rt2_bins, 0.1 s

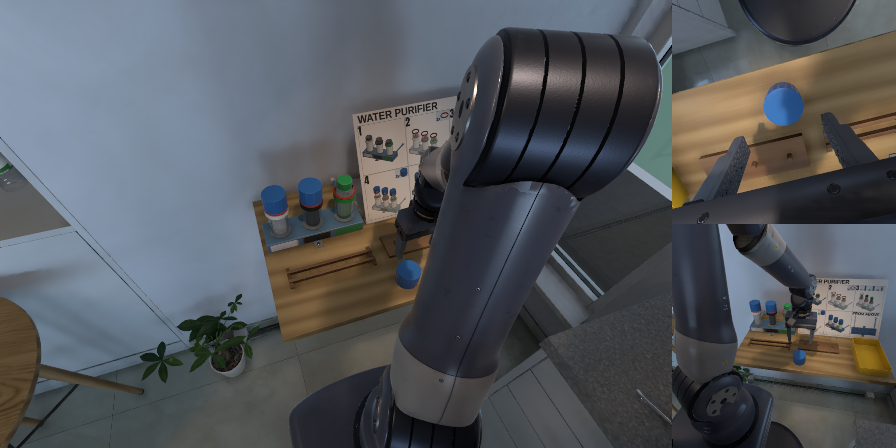R 368 -166 135, 0 1 -100, -4 100 1, 75. Base. Head -17 50. Camera 14 130 719, 62 -19 -76, -30 -95 0

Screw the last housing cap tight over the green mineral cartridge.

0 128 128 118 127 128 143 82 128 128 128 128 128
